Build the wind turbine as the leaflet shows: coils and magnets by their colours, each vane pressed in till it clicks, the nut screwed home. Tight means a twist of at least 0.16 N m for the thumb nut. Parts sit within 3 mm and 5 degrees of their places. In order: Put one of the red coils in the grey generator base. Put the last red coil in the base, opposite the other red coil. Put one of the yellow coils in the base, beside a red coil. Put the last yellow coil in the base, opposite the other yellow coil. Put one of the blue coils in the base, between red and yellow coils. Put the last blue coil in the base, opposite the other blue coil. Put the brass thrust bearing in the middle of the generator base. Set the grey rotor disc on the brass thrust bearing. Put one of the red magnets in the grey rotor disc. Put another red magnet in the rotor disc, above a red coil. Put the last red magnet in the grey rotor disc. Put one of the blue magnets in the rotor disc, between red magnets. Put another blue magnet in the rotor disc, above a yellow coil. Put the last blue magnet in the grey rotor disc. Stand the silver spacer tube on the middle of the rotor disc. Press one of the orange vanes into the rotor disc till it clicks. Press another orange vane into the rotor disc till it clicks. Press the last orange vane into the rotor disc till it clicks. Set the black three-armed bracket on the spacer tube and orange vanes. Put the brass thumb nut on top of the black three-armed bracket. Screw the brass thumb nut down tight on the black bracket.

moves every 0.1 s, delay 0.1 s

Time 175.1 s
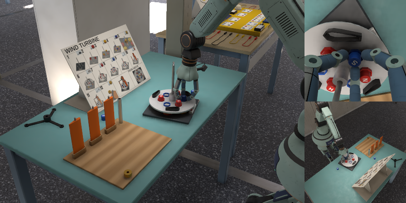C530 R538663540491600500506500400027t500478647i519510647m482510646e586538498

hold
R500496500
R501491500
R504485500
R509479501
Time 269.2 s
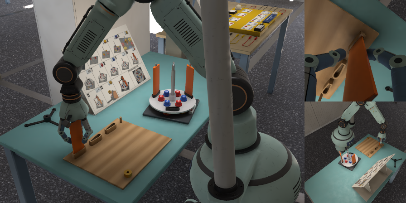C530 R442660464500600500415500552033t500475646i521512646m480512646e501534460

Rt500504500i496497500m504498500
Rt500504500i496498500m504498500
Rt500504500i496498500m504498500
Rt500504500i496498500m504497500
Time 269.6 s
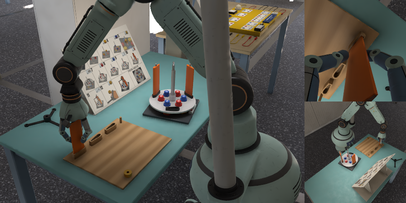C530 R442660464500600500415500552022t500480646i516509647m484509646e501534460

Rt500504500i496498500m504497500
Rt500504500i496498500m504497500
Rt500504500i496497500m504497500
Rt500499500i495497500m500500499
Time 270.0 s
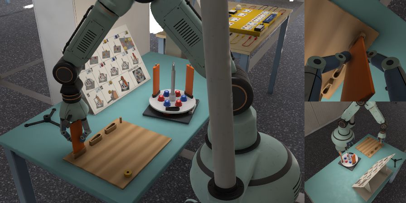C530 R442660464500600500415500552014t500484647i512507647m488507647e501534460

Rt500503499i496497498m505497498
Rt500509495i490494493m512493493
Rt500516492i485491489m517490489
Rt500516492i486491490m516489489
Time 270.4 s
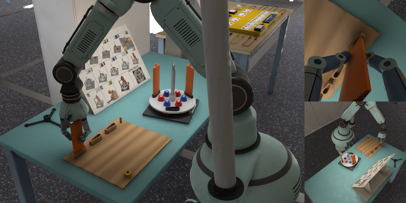C530 R442661464500600500415500552007t500484646i507506645m492506646e501534460

Rt500516492i489490492m512489491
Rm511488491
hold
Rt500515492i490489492m511487491
hold
R500499500
R500497500i491489492m510487491
R500494500
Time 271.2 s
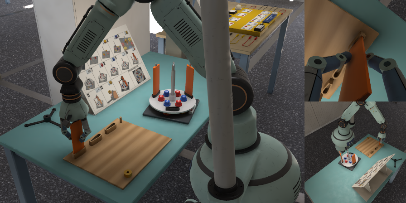C530 R442660464500600500415500552005t500485646i506505644m494506645e501534460

R500487500m509486492
R501481501
R503475502
R508472504500502500500i492489493
